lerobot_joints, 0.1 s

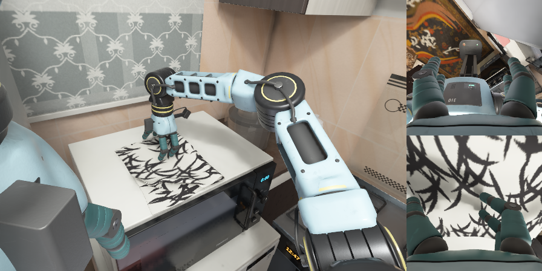R joints -28 118 8 65 -58 81 26, 437 -599 23, 0 1 -100, -72 70 1, 92, tips 19 -92 115, 19 17 131, -19 16 132, -19 -91 116. L joints 155 -4 -111 65 -22 101 -28, 343 -65 282, 0 0 -100, 0 -100 0, 112, tips 19 66 131, 19 -66 131, -19 -66 131, -19 66 131. Torso joints 840. Camera 254 -27 458, 10 -85 -53, -98 -16 7
{"right_j1.pos": -28.3, "right_j2.pos": 117.8, "right_j3.pos": 7.9, "right_j4.pos": 64.8, "right_j5.pos": -57.7, "right_j6.pos": 81.3, "right_j7.pos": 25.5, "right_grip.pos": 83, "right_thumb_x.pos": 18.7, "right_thumb_y.pos": -92.0, "right_thumb_z.pos": 115.0, "right_index_x.pos": 18.6, "right_index_y.pos": 16.7, "right_index_z.pos": 131.1, "right_middle_x.pos": -18.6, "right_middle_y.pos": 16.3, "right_middle_z.pos": 131.6, "right_ring_x.pos": -18.6, "right_ring_y.pos": -91.4, "right_ring_z.pos": 115.7, "left_j1.pos": 154.9, "left_j2.pos": -3.5, "left_j3.pos": -111.3, "left_j4.pos": 64.8, "left_j5.pos": -22.4, "left_j6.pos": 101.4, "left_j7.pos": -27.7, "left_grip.pos": 100, "left_thumb_x.pos": 18.6, "left_thumb_y.pos": 66.1, "left_thumb_z.pos": 131.0, "left_index_x.pos": 18.6, "left_index_y.pos": -66.1, "left_index_z.pos": 131.0, "left_middle_x.pos": -18.6, "left_middle_y.pos": -66.1, "left_middle_z.pos": 131.0, "left_ring_x.pos": -18.6, "left_ring_y.pos": 66.1, "left_ring_z.pos": 131.0, "t1.pos": 839.7}

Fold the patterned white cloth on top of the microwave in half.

{"right_j1.pos": -29.2, "right_j2.pos": 117.5, "right_j3.pos": 7.7, "right_j4.pos": 65.0, "right_j5.pos": -57.8, "right_j6.pos": 80.1, "right_j7.pos": 26.1, "right_grip.pos": 83, "right_thumb_x.pos": 18.7, "right_thumb_y.pos": -92.2, "right_thumb_z.pos": 114.7, "right_index_x.pos": 18.6, "right_index_y.pos": 16.8, "right_index_z.pos": 131.0, "right_middle_x.pos": -18.6, "right_middle_y.pos": 16.4, "right_middle_z.pos": 131.5, "right_ring_x.pos": -18.6, "right_ring_y.pos": -92.2, "right_ring_z.pos": 114.9, "left_j1.pos": 154.9, "left_j2.pos": -3.5, "left_j3.pos": -111.4, "left_j4.pos": 64.8, "left_j5.pos": -22.4, "left_j6.pos": 101.4, "left_j7.pos": -27.7, "left_grip.pos": 100, "left_thumb_x.pos": 18.6, "left_thumb_y.pos": 66.1, "left_thumb_z.pos": 131.0, "left_index_x.pos": 18.6, "left_index_y.pos": -66.1, "left_index_z.pos": 131.0, "left_middle_x.pos": -18.6, "left_middle_y.pos": -66.1, "left_middle_z.pos": 131.0, "left_ring_x.pos": -18.6, "left_ring_y.pos": 66.1, "left_ring_z.pos": 131.0, "t1.pos": 839.8}
